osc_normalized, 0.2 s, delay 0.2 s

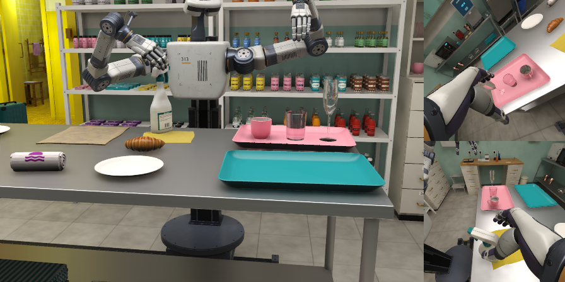R 468 -85 1182, -53 22 -82, 39 92 0, 81, tips 15 -1 124, 21 94 126, 4 96 125, -12 96 122, -28 97 106. L 340 453 1275, 0 0 -100, -100 0 0, 96, tips 15 12 123, 21 -106 124, 4 -106 125, -13 -107 122, -28 -104 102. Base. Camera 2134 417 1288, -96 -16 -24, -17 99 -1

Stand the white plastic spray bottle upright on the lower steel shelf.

[-0.031, 0.010, -0.045, 0.000, 0.000, 0.000, -0.36, 0.000, 0.016, 0.000, 0.000, -0.026, 0.000, 0.000, -0.020, 0.000, 0.000, -0.020, 0.000, 0.000, -0.065, 0.012, 0.000, 0.000, 0.000, 0.000, 0.000, 0.000, -1.00, 0.000, 0.000, 0.000, 0.000, 0.000, 0.000, 0.000, 0.000, 0.000, 0.000, 0.000, 0.000, 0.000, 0.000, 0.000, 0.000, 0.000, 0.000]
